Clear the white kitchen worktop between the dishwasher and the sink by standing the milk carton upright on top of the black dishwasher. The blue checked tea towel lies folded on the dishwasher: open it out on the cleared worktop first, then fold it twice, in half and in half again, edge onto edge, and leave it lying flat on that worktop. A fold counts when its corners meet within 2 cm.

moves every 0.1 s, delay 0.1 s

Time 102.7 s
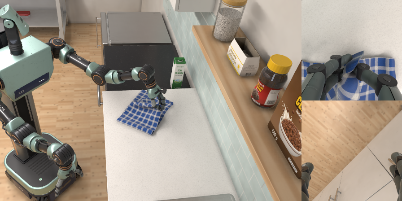C543 R431830444500600500559500581126t500425646i512574647m488574647e370797489 L540793547541589479446506416000t500505646i512493647m488493646e454778593

L479468464491511497500
L480468466493512496500
L480467466495513496500
L480470465495512495500
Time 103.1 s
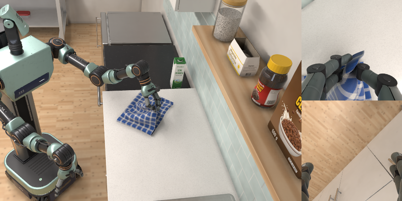C543 R431830444500600500559500581126t500425646i512574647m488574647e370797489 L531779531540583462432499427000t500505646i512493647m488493646e452776588

L479474464494512495500
L478482462494511495500
L477488459494510495500
L477498459493509495500
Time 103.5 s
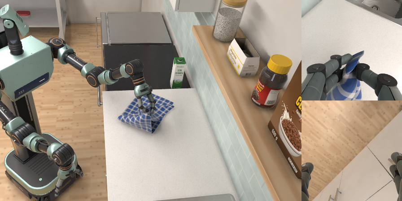C543 R431830444500600500559500581126t500425646i512574647m488574647e370797489 L522769514538577449420499440000t500505646i512493647m488493646e448772582

L477506459493509496500
L479515462493508496500
L479522464493507496500
L479529465494507497500
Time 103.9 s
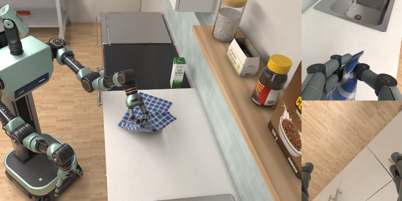C543 R431830444500600500559500581126t500425646i512574647m488574647e370797489 L512774495536569436413499451000t500505646i512493647m488493646e442777575

L481531467494506497500
L481535467493505497500
L482535468493504496500
L483535470494502497500
